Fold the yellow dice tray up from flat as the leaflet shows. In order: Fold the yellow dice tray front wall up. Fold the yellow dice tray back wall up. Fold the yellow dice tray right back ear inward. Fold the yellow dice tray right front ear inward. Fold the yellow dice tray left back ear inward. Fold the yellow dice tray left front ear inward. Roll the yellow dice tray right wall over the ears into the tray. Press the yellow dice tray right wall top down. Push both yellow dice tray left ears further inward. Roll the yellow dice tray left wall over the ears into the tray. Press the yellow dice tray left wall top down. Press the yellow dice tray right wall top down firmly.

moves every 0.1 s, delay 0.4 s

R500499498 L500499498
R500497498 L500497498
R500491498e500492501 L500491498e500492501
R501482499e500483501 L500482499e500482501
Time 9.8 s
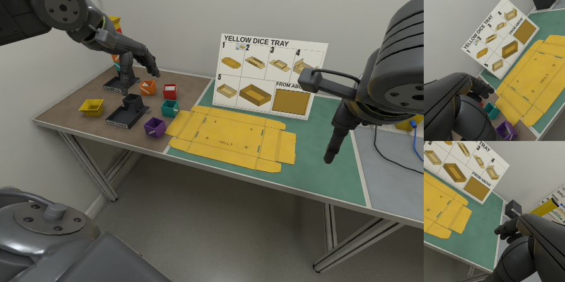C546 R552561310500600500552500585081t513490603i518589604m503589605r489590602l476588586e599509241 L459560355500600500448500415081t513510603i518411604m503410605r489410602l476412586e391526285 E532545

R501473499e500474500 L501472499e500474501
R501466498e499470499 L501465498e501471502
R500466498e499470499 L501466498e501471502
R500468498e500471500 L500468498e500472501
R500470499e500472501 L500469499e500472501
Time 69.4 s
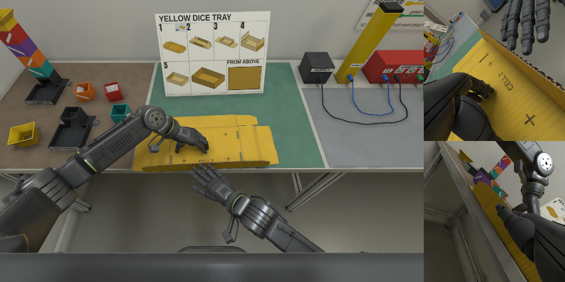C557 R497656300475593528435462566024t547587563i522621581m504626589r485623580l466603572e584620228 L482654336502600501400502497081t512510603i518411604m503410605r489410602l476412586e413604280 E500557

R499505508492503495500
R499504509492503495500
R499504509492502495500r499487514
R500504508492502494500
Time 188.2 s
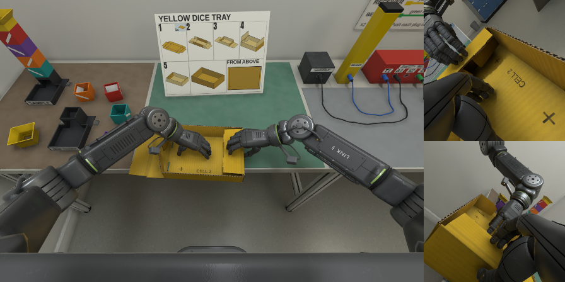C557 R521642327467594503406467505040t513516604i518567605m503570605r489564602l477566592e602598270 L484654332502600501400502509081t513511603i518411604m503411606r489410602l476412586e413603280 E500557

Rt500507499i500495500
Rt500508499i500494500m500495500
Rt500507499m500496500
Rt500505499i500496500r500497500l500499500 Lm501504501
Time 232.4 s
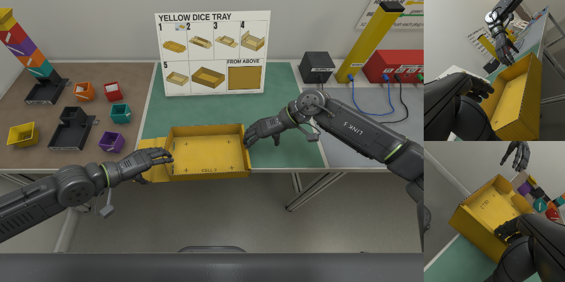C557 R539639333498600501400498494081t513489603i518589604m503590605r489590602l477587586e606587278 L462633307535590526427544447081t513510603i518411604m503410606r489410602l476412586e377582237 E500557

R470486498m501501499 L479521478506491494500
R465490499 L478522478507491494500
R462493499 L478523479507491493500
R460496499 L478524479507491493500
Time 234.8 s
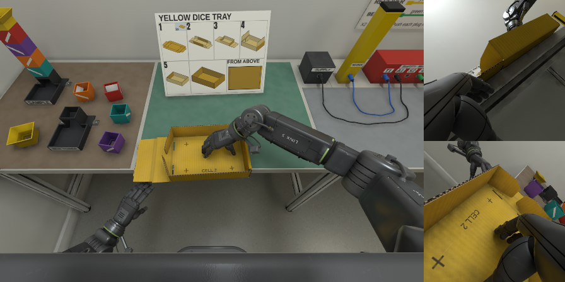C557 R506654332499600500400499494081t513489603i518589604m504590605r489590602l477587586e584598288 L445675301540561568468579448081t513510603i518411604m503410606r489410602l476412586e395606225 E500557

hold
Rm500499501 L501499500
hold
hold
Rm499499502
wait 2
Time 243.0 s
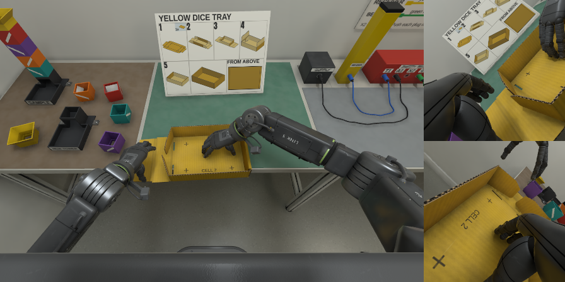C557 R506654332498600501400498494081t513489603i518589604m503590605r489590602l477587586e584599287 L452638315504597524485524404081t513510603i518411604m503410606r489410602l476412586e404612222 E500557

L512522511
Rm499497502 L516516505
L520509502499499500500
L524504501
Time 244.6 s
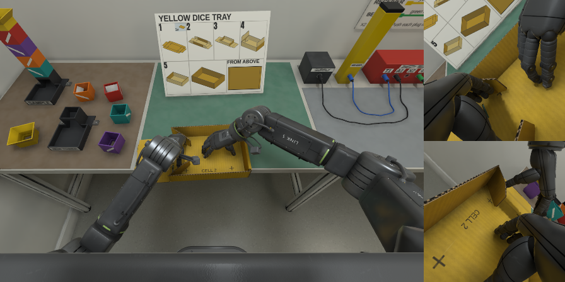C557 R506654332498600501400498494081t513489603i518589604m503590605r489590602l477587586e584599287 L474649330499600500497500400081t512510603i517411604m503410606r489410602l476412586e430624248 E500557

Li500499500
Lt502498500
Rm500496501
hold
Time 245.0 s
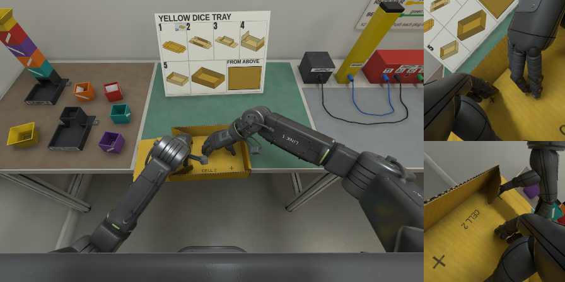C557 R506654332498600501400498494081t513489603i518589604m503590605r489590602l477587586e584599287 L480649330499600500497500400081t512509603i518413605m503410606r489410602l476412586e434625249 E500557

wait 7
Lt499500500
hold
hold
hold
L502500499501500500500
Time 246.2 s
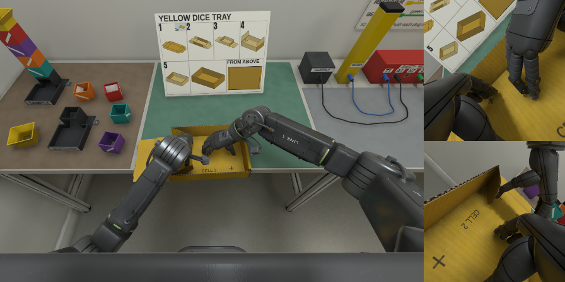C557 R506654332498600501400498494081t513489603i518589604m503590605r489590602l477587586e584599287 L480649330499600500497500400081t514506604i518412604m503410606r489410602l476412586e435625249 E500557

L503500499502500500500t501501500i499499500
L504500498503500500500
L504500498503500500500i500499500
Lt501500500
Rm499495501 L501500499
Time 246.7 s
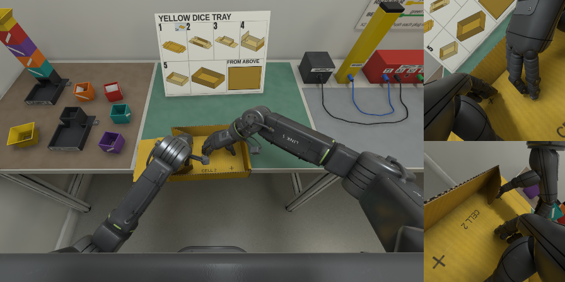C557 R506654332498600501400498494081t513489603i518589604m503590605r489590602l477587586e584599287 L480649330499600500497500400081t513505604i518412604m503410606r489410602l476412586e435625249 E500557

L496500500
L489500500
L482500500
Rm500495501 L476500499
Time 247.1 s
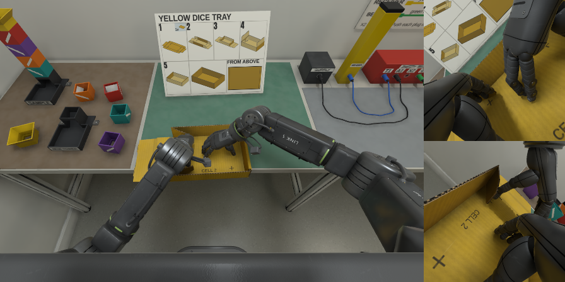C557 R506654332498600501400498494081t513489603i518589604m503590605r489590602l477587586e584599287 L482649330499600503497503400081t513506604i518411604m503410606r489410602l476412586e435625248 E500557

L471499499
L470498498t500502500
L468497498t499504500
Rm500495502 L468496497t499504500
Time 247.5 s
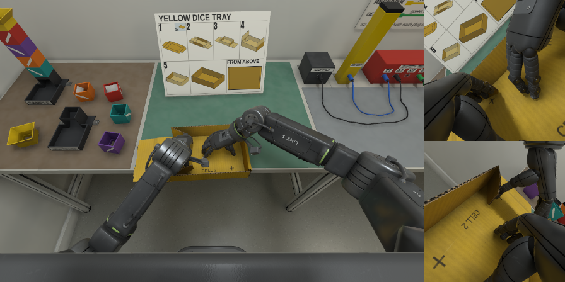C557 R506654332498600501400498494081t513489603i518589604m503590605r489590602l477587586e584599287 L479649330499600504497504400081t514505604i518411604m503410606r489410602l476412586e433625247 E500557

L469493497t499503500
Rt500501500 L469489497501500500500
L470479495503502500500t500501500
L470472490506504500500
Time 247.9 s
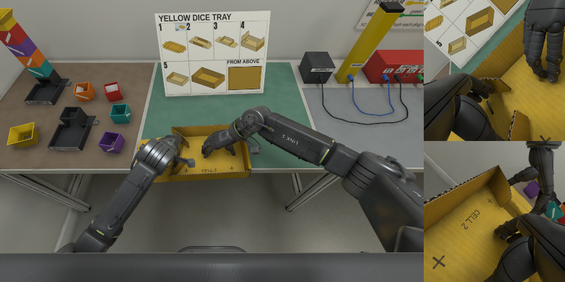C557 R506654332498600501400498494081t513489603i518589604m503590605r489590602l477587586e584599287 L470649330499600504497504400081t513507604i518411604m503410606r489410602l476412586e427624245 E500557

L474469480510506500500
L479471470513508499500
L485479460516510498500
L489488455517512498500
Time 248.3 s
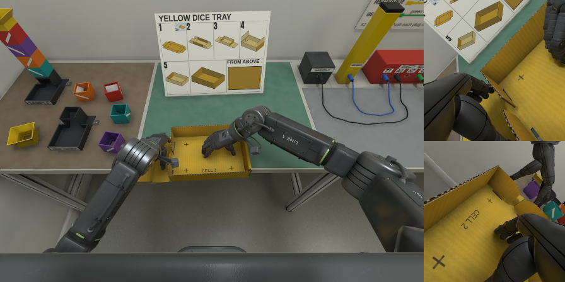C557 R506654332498600501400498494081t513490603i518589604m503590605r489590602l477587586e584599287 L462647329499600504497504400081t513510603i518411604m503410606r489410602l476412586e419622242 E500557

L491499452518512497500
L493507453517512497500
L495508465513509497500
Rm500496501 L498506479
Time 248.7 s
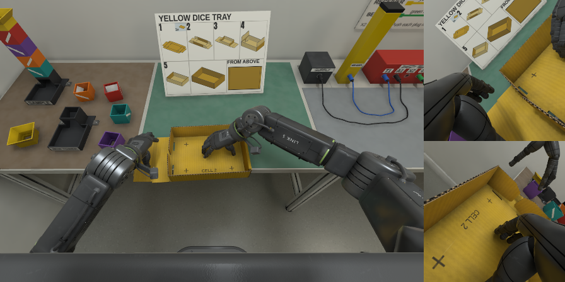C557 R506654332498600501400498494081t513490603i518589604m503590605r489590602l477587586e584599287 L454637323501599515491515402081t513511603i518411604m503410606r489410602l476412586e408616231 E500557

hold
Rt500499500 L500501496501501500500
hold
hold
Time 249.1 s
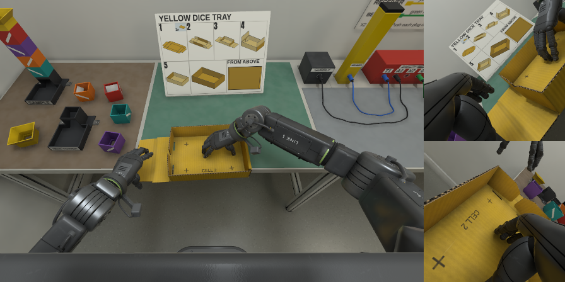C557 R506654332498600501400498494081t513490603i518589604m503589605r489590602l477587586e584599288 L451637309507594534479535409081t513511603i518411604m503410606r489410602l476412586e401606210 E500557

L498504494503502499500
L497510489506504498500
L494518482510506496500
L493525476513508495500
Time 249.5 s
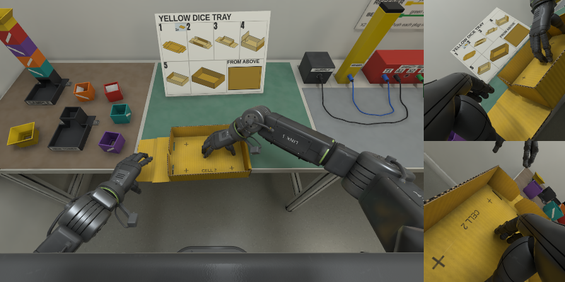C557 R506654332498600501400498494081t513489603i518589604m503589605r489590602l477587586e584599287 L450638306509593537477538410081t513511603i518411604m503410606r489410602l476412586e400604206 E500557

L491528472515510494500
L491529470516511494500
L490530470516511494500
L490532472516510494500
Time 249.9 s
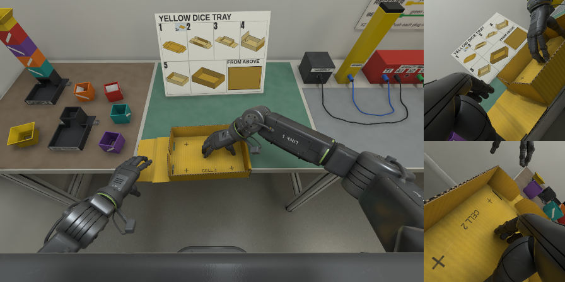C557 R506654332498600501400498494081t513489603i518589604m503589605r489590602l477587586e584599287 L450640304512590541475543413081t513511603i518411604m503410606r489410602l476412586e400601202 E500557

L492539480516510493500
Rm500497501 L494547490515509493500
L496551500514508493500
L497552508512507493500e519538535
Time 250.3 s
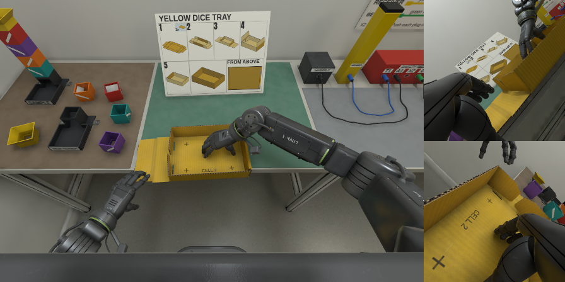C557 R506654332498600501400498494081t513489603i518589604m503589605r489590602l477587586e584599288 L447649296522581554469558425081t513511603i518411604m503410606r489410602l476412586e404597193 E500557

L498545517509506495500
L499536525506504496500
L500522529
Rm500497502 L500510529
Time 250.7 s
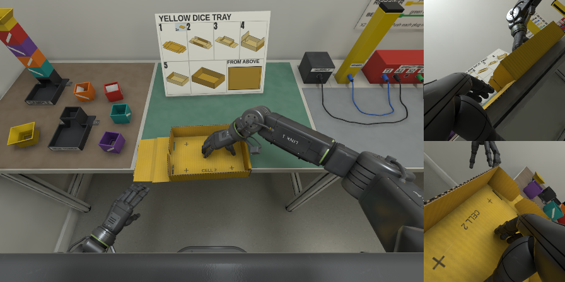C557 R506654332498600501400498494081t513489603i518589604m503589605r489590602l477587586e584599288 L445662292534569564467572439081t513511603i518411604m503410606r489410602l476412586e409603195 E500557

L500497522499502500500
L499488514499502501500
L499482508499503501500
L498481505500503500500m500501500
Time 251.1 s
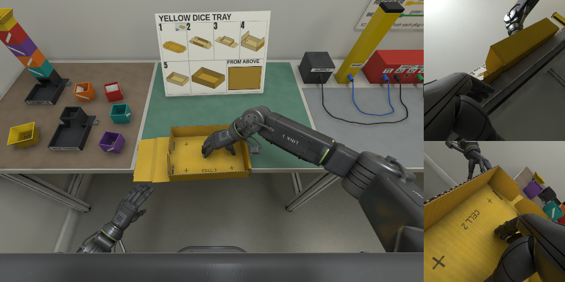C557 R506654332498600501400498494081t513489603i518589604m503590605r489590602l477587586e584599287 L445674299541561568468579448081t513511603i518411604m503410606r489410602l476412586e414613207 E500557

Rm500497501 L498481505501506500500
L498482506501508499500t500499500i500501500r500501500
L497483507501510499500m500500499
Rm502496501 L497484507501511499500t500498501i500502501m500501499r500502500l500502501
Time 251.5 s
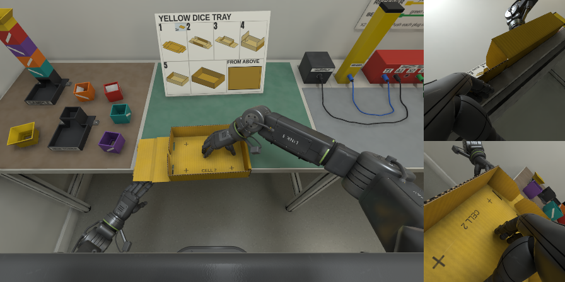C557 R506654332498600501400498494081t513489603i518589604m503590606r489590602l477587586e584599287 L444672304542562567467579448081t513511603i518411604m503410606r489410602l476412586e411614211 E500557

L498484508501512499500
L499483509500513500500t500497501i500503501m499502499r500503500l500502501
L501481509500514500500
Rm503495501 L502481509500514500500t500496501i500503501m499502500r500502500
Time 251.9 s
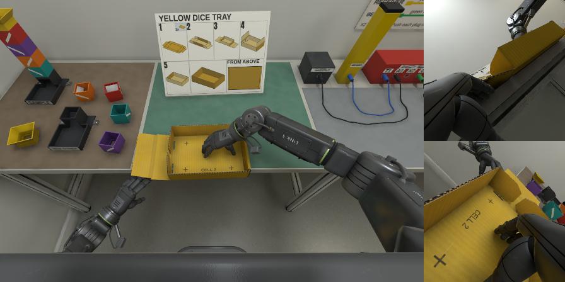C557 R506654332498600501400498494081t513489603i518589604m502590606r489590602l477587586e584599287 L444667306547561564463579452081t513510603i518412604m504413606r490411602l476412586e406611213 E500557

L503481509499515500500t500495501r500503500l500502501
L504481509499515501500t500490502i500504501m500502500r500505500l500504502
Rm503496501 L505481510499515501500t500481502i499509502m500504500r500504500
L505481509499514501500t500480501i499510501m500505500r500504500l500503502
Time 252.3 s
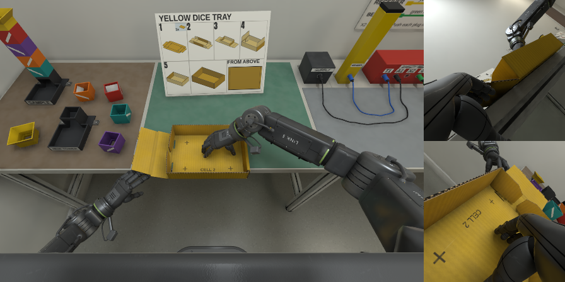C557 R506654332498600501400498494081t513489603i518589604m502590605r489590602l477587586e584599287 L444662308554560559458580457080t513508604i518414605m504416605r490413602l476414587e399608219 E500557

Rm503496501 L506482509499514502500t501474498i499513501m500506500
Rt500501500 L507482510498514503500t501481497i500510500m500505500r500503500l500503501
L508482510498513503500t501482494i500513497m500507499
L508482511498513503500t499516500i501499498m500504500r500509500l500507502
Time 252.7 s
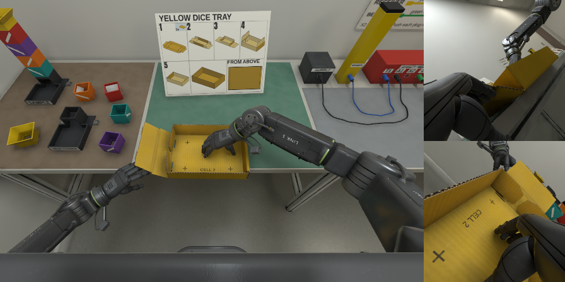C557 R506654332498600501400498494081t513489603i518589604m503590605r489590602l477587586e584599287 L445656311563561548451579464065t513497606i518419607m504420605r490418602l476418589e394604226 E500557

L509482510499512503500t499526501i501490498m500496500r500503500l501503502
L509483510499512503500t499514502i501499500m500505501r500512500l500507502
L510483509499512503500t500507500i500499500m500499501r500504500l500504501
L509484509499511503500t500506499i500493499m500495500r500497500l500498499
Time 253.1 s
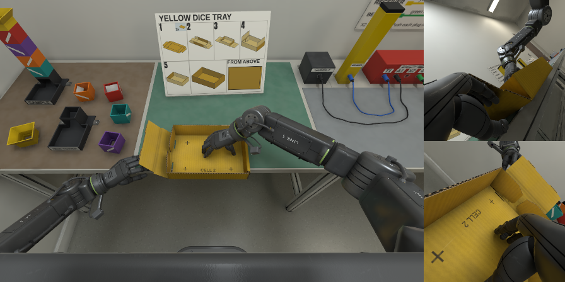C557 R506654332498600501400498494081t513489603i518589604m504589605r489590602l477587586e584599287 L447651314568563537444578471026t514471604i517435607m504430605r490422602l476421590e390601234 E500557

L507487506i500488500m499489500r500492500l500495499
Lt500506499i500488499m499490499
L502496500500502501500t500503500i500490499m500497500
hold
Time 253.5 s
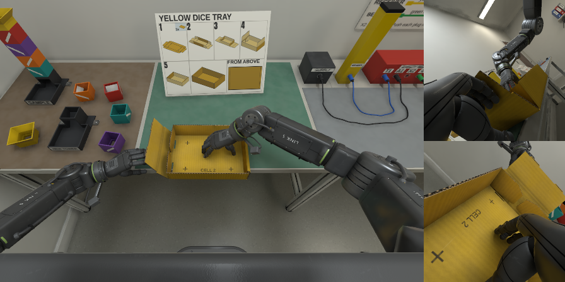C557 R506654332498600501400498494081t513489603i518589604m504589605r489590602l477587586e584599287 L449646317571565527439576478042t513489605i518434606m504434606r490432602l477428592e388598241 E500557

hold
Lm500501500
Rm501497502
Li500497500
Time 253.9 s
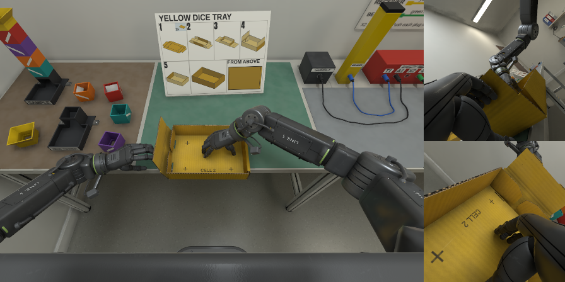C557 R506654332498600501400498494081t513489603i518589604m504589605r489590602l477587586e584599287 L451643318571567522436574481060t513496604i518424605m503423605r490424602l476423591e387597244 E500557

Li500498500
hold
Li500499500
Rm500498501
Li501500500
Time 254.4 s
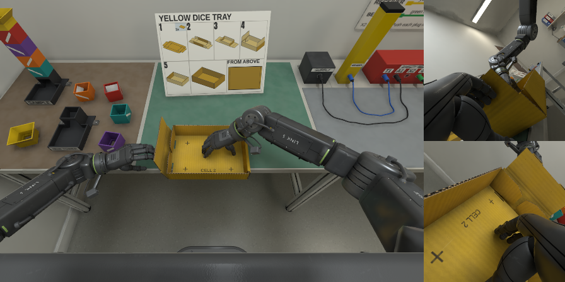C557 R506654332498600501400498494081t513490603i518589604m504589605r489590602l477587586e584599287 L451643318571567522436574482061t513497604i517422605m503424605r490424602l476423591e387597245 E500557

hold
Li501501500
hold
Li500501501
hold
Rm500498500
hold
Rm500499500
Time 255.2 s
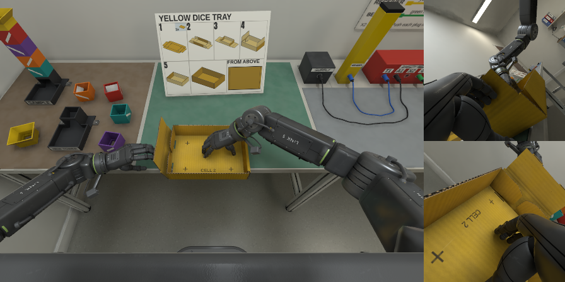C557 R506654332498600501400498494081t513490603i518589604m504589606r489590602l477587586e584599287 L451643318571567522436574482061t513497604i518423605m503424605r490424602l476423591e387597245 E500557

Li500500499
hold
Rm500499501 Li500499499
R501503499
Rm500498502
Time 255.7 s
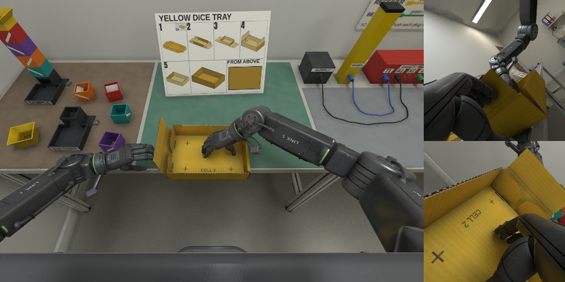C557 R506654332498600501400498494081t513490603i518589604m503589605r489590602l477587586e584599287 L451643318571567522436574482060t513497604i518425606m503424605r490424602l476423591e387597245 E500557

Li500498500
hold
L501500500i500497500
Rm500499501
Li501497500
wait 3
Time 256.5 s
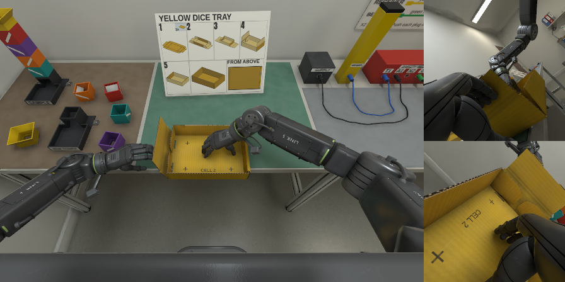C557 R506654332498600501400498494081t513490603i518589604m503589605r489590602l477587586e584599287 L451643318571567522436574482060t513497604i517425605m503424605r490424602l476423591e387597245 E500557

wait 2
L502499500
Rm500500501 L504495503500504501500
L507492506499509501500i500497500
L508488509499513501500
L509487509499514502500
L510487509500512502500i499498500
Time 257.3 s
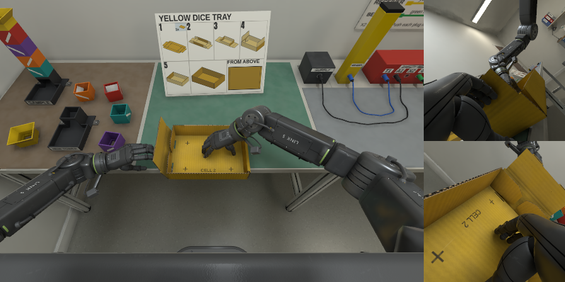C557 R506654332498600501400498494081t513490603i518589604m503589605r489590602l477587586e584599287 L451643318571567522436574482060t513497604i518425605m503424605r490424602l476423591e387597245 E500557

L511489508500509502500
L512490507500508502500
L512491507500507502500t500499500i500498500r500501500
L512493507500506501500i501500500
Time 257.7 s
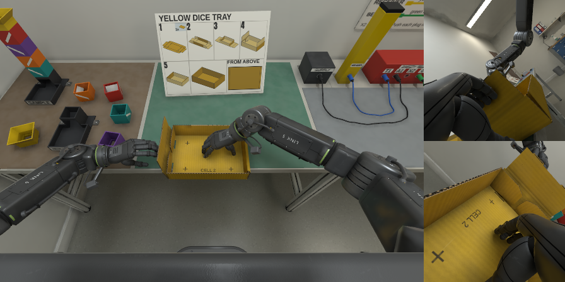C557 R506654332498600501400498494081t513490603i518589604m504590605r489590602l477587586e584599287 L453640320572568513433573489060t513497604i518424605m503424605r490424602l476423591e388597251 E500557

L513495506500505500500i500501500m500501500
L513496506500505500500t500496500
L513497506500504500500t500499500i500500499m500501500r500501500l500501500
L512499505
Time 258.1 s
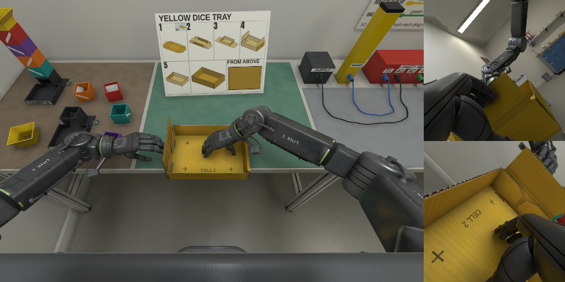C557 R506654332498600501400498494081t513490603i518589604m504590605r489590602l477587586e584599287 L456637323572569506431572495060t513497604i517424606m503424605r490424602l476423591e390596257 E500557

L512500504i500499500m500501500
L511502503i500498500l501501500
Rm500501500 L511503503t500499500i500499500r500501500
L511504503500500501500
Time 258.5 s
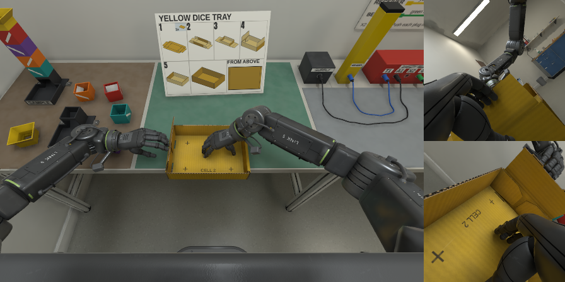C557 R506654332498600501400498494081t513490603i518589604m503589605r489590602l477587586e584599287 L460635324572569502431572499056t513494604i518427606m503425605r490425602l476423591e392597261 E500557

L511505503i499499500m499500500r500501500
L511506503500500502500m499500500r500501500
L510507503500500503500
Rm500500501 L509507502500500507500i500501501m500499501
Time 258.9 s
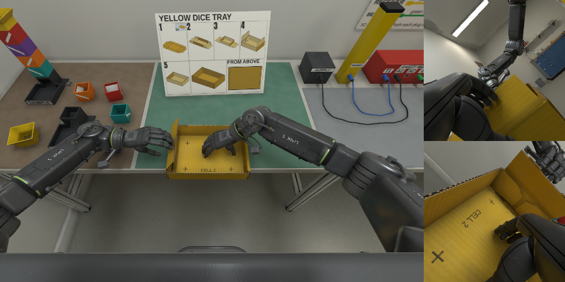C557 R506654332498600501400498494081t513490603i518589604m503589605r489590602l477587586e584599287 L463636326572569501431572500055t513495604i518427605m503427605r490426602l477425591e394598263 E500557

L508506502500500511500t500499500i500501500m500499501r500501500
L508506501500500515500
L507505502500499516500i500501500
L505504501500499512500
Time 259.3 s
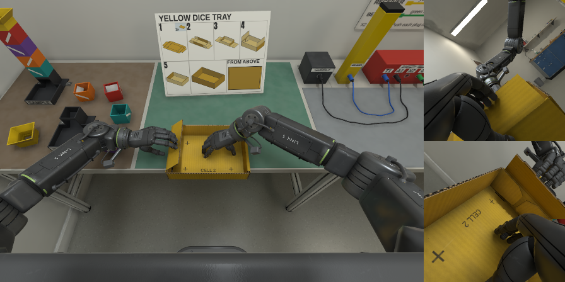C557 R506654332498600501400498494081t513490603i518589604m503590605r489590602l477587586e584599287 L465637327572570501430572500054t513494604i517427605m503428605r490427602l477425591e396599264 E500557

hold
hold
hold
Lm500501500
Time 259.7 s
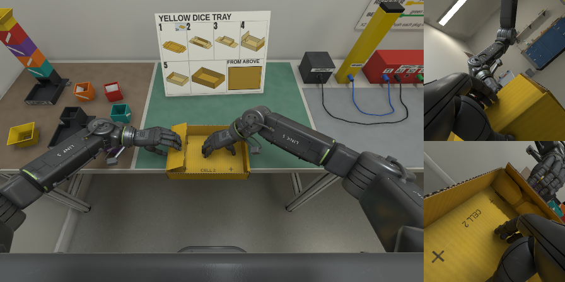C557 R506654332498600501400498494081t513490603i518589604m503590605r489590602l477587586e584599287 L468639327561579501421561500053t513494604i517428605m503428605r490427602l477425591e395597266 E500557

hold
hold
hold
Rm500499501
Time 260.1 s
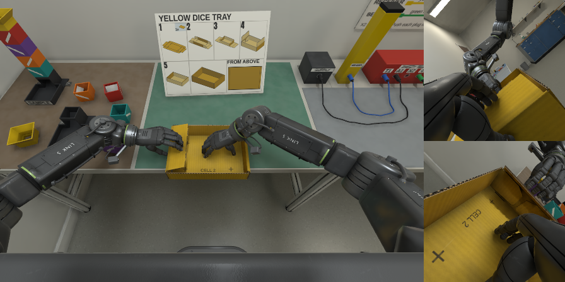C557 R506654332498600501400498494081t513490603i518589604m503590605r489590602l477587586e584599287 L468640328557582501418557500053t513494604i517428606m504427605r490427602l477425591e394596267 E500557

hold
hold
Lm499502501
hold
Lm499502500
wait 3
Lm500502500
hold
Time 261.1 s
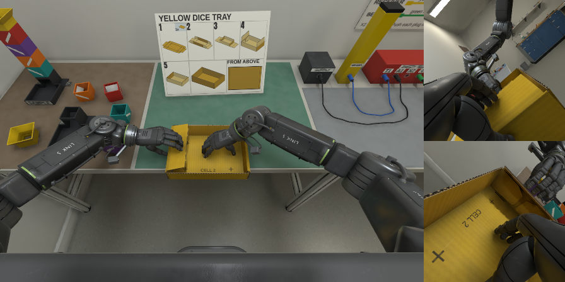C557 R506654332498600501400498494081t513490603i518589604m503590605r489590602l477587586e584599287 L468640328557582501418557500053t513494604i517428606m503428606r490427602l477425591e394596267 E500557

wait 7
Lm500503500
hold
hold
hold
Lm501503500
Rm500499502
hold
hold
hold
Rm500498501
L501501499500501502500t500499500m500501500r500501500l499502501
Rm500498500 L502503500500501508500t500494500i500502500m500502500
L503505501500500514500t500488500i500505500m500503500r500503500l500503500
Rm500499500 L504507502500500518500t501481498i500509499m500506499r500502500
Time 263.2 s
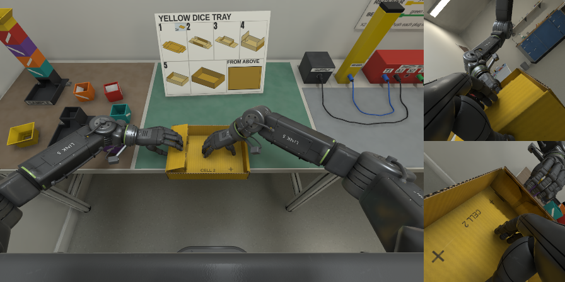C557 R506654332498600501400498494081t513490603i518589604m503590606r489590602l477587586e584599287 L468640328557582501418557500053t513494604i517428606m504428605r490427602l477425591e394596267 E500557

L504507502500500520500t501481497i500510499m500508499r500506500l500505500
L504508501500500520500t500490498i500505499m500505499
L505508501500500520500t499499500i500499500m500500501
L505509501500500519500t499501500
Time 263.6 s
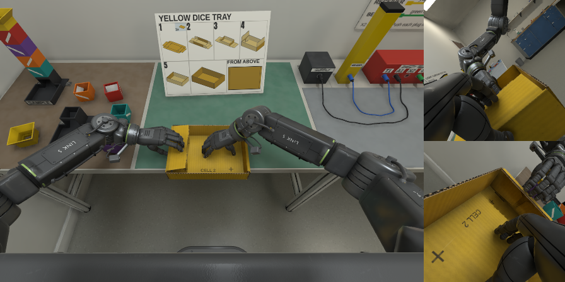C557 R506654332498600501400498494081t513490603i518589604m503590605r489590602l477587586e584599287 L468641328549587501413549500046t513488605i517431606m504428605r490429602l477428592e394595268 E500557

L504510502500500519500
L503510502500500517500t500494499i500504500m500505500r500505500l500506500
L502510501501500516500
L501510501501500515500
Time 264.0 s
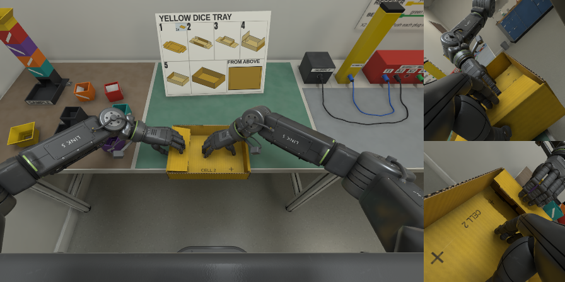C557 R506654332498600501400498494081t513490603i518589604m503589605r489590602l477587586e584599287 L469644329530595501404530500037t514483604i517434605m504433605r490434602l477432592e393591272 E500557

L500510501500500514500r500501500
Rm500499502 L500512501500500514500t500494500i500502500r500501500l500502500
L500513501500499513500i500502500
L500513500500500511500i500503500m500502500r500501500
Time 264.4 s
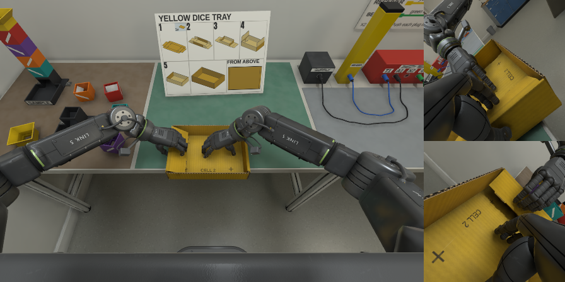C557 R506654332498600501400498494081t513490603i518589604m503590605r489590602l477587586e584599287 L469646329512599501401512500035t513483604i517436605m504434605r490438602l477437592e395588277 E500557

L499511500500500509500t500494499i500503500m500502500r500502500l500502500
L498509499t500492499i500504500m500503500
L497505499t500491498i500504500m500503500r500502499l500502500
L497503499500500499500t500491498i500505499m500503500r500502499l500502500
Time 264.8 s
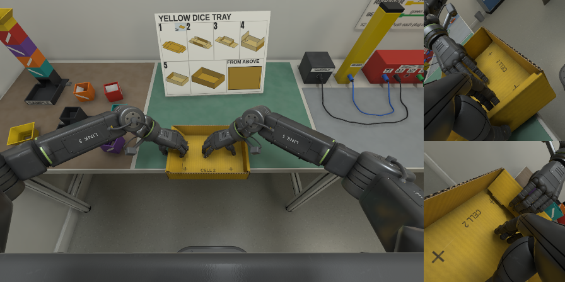C557 R506654332498600501400498494081t513490603i518589604m503590606r489590602l477587586e584599287 L468650330497600501400497500031t513481604i517438605m504437605r490439602l476439592e397587280 E500557

Rm500499500 L496502499500500496500t500490498i500506499m500504500
L496502500500500494500t501490497m500504499r500501500l501502500
L495502499500500494500t501489497i500508499m500505499
L494501499500500493500t501488496i500509498
